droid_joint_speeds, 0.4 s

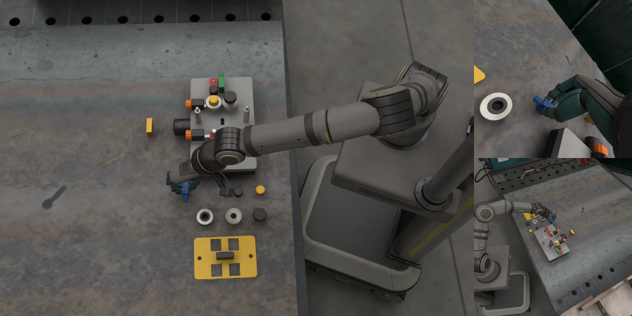R joints -78 45 -50 88 41 27 -6, 487 363 44, 0 0 -100, 92 39 0, 9, tips 12 28 104, 20 49 106, 5 49 105. Torso joints 505. Base. Camera 216 764 1215, 14 -40 -91, -93 -36 1

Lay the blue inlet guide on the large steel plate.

[0.00, 0.00, 0.00, 0.00, 0.00, 0.00, 0.00, 0.85, -0.005, -0.044, 0.014, 0.005, 0.026, 0.008, 0.001, 0.022, 0.010, 0.000, 0.000, 0.000, 0.000]
